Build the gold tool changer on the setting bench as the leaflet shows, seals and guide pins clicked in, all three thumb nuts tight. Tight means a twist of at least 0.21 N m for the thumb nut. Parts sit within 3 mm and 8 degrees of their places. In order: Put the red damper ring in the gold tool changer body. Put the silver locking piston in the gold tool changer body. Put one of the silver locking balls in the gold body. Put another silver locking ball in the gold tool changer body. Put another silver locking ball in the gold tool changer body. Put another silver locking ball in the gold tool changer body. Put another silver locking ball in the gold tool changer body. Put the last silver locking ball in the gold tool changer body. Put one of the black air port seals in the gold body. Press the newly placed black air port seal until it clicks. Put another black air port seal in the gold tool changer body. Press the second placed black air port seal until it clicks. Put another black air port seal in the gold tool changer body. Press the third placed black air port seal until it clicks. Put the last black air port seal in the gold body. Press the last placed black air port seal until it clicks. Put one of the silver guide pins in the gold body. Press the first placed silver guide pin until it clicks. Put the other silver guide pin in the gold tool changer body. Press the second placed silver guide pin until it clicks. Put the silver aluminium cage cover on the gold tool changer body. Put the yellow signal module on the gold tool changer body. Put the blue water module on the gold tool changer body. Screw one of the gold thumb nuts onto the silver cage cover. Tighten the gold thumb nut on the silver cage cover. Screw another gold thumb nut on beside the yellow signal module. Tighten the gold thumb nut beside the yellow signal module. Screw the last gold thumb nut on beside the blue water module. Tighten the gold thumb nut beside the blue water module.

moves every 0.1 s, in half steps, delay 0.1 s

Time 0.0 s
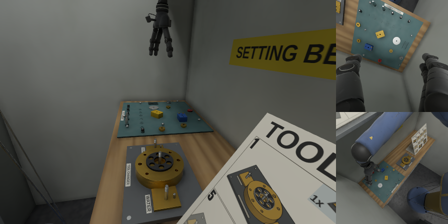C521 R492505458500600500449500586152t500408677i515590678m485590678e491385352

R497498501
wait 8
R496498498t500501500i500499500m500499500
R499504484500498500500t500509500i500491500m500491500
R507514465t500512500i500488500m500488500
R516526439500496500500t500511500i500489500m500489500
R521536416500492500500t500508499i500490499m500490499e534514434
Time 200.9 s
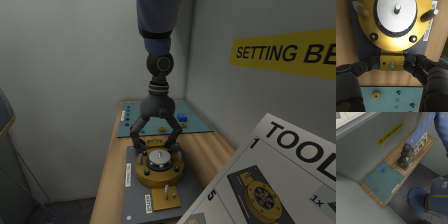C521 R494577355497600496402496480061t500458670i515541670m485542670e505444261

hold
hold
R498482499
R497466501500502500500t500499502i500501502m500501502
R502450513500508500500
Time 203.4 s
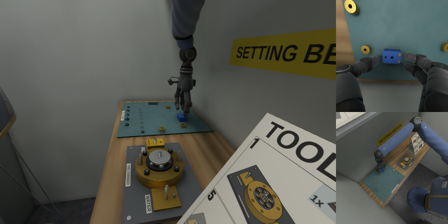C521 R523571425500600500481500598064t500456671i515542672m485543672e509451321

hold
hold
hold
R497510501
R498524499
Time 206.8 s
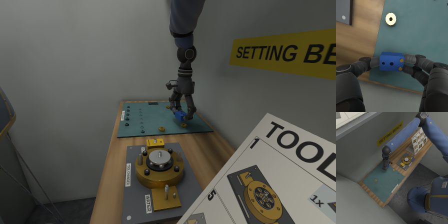C521 R519570403501600501453500588051t500462665i515535663m485535663e510448302

R482482408497464501500e490482416
R481482408497464501500e489486413
R481484406497464501500e487490412
R482482408499464502500e484492411
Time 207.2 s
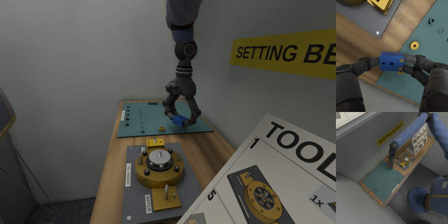C521 R516567383501600500431500572051t500462665i515535663m485535663e508443283

R481482408497464501500
R481482408498464499500
R482484408498464499500
R483484406497464501500e474506408
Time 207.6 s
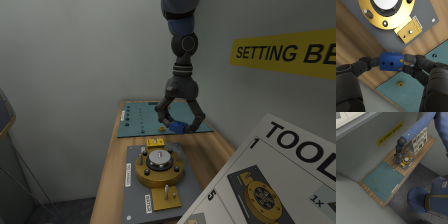C521 R513564362501600501413501550051t500462665i515535663m485535663e504442262

R482482410497464501500e470504408
R481482408497462501500e465508404
R481482408497464501500e463516403
R482482408498464499500e460522405
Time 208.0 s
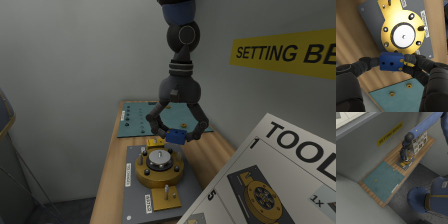C521 R509561341500600501403500524051t500462665i515535663m485535663e497443241

R482484408498464499500e458526406
R482488408497464501500t500509496i500495499m500495499e455534407
R482494408497466501500e455544409
R485504420498470499500e459548421
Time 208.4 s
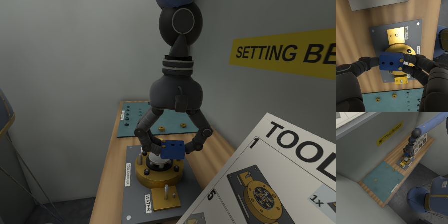C521 R506558321500600501400500496051t500462665i515536663m485535663e488448219

R485520435498474499500
R492528459497484501500
R495528479496492501500
R496520494
